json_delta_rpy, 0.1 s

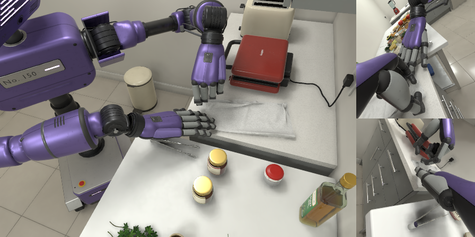R 637 454 861, 12 17 -98, -2 99 17, 52, tips 97 182 131, 47 251 169, 8 268 179, -31 254 170, -70 215 149. L 528 647 954, 1 0 -100, -80 60 0, 16, tips 29 -52 196, 30 -112 198, 11 -76 130, -17 -70 116, -37 -68 104. Camera 1203 285 1754, -59 21 -78, 42 91 -7

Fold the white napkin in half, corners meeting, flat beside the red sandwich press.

{"right": {"position": {"x": 0.1, "y": 0.0, "z": 0.0}, "grip": 0.30, "middle": {"middle_x": 0.1, "middle_y": 1.0, "middle_z": -0.4}}, "left": {"position": {"x": -2.8, "y": 2.8, "z": -9.5}, "rotation": {"roll": -0.6, "pitch": -0.4, "yaw": -2.2}}}
